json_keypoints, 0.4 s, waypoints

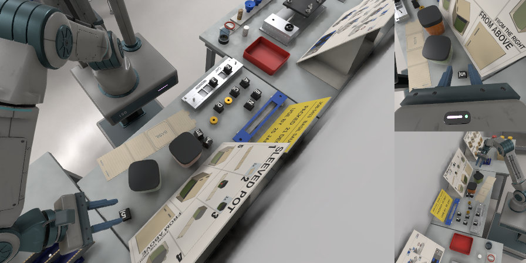R 518 -245 103, 20 63 -75, 95 -31 0, 38. Camera 676 -112 670, -31 27 -91, 65 76 1
{"arm": {"points": [494.1, -320.2, 193.0, 490.8, -236.0, 102.8, 545.8, -253.7, 102.8]}}

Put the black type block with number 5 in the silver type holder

{"arm": {"points": [495.5, -322.1, 139.4, 493.0, -237.9, 49.2, 547.8, -256.1, 49.2]}}
